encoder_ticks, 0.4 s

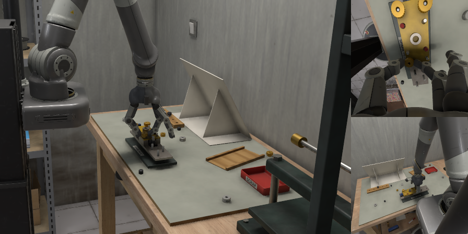R joints -31 19 -16 143 12 22 0, 373 93 105, 0 1 -100, 99 -10 0, 20, tips 0 -24 175, 30 99 175, 0 20 177, -30 96 176. Torso joints 882. Base. Camera 55 -1498 707, 25 91 -32, 97 -25 3
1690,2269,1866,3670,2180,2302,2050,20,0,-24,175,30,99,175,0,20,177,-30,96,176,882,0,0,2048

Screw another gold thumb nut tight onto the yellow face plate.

1675,2272,1851,3670,2198,2302,2094,18,0,-24,175,30,97,176,0,20,177,-30,95,176,883,0,0,2048
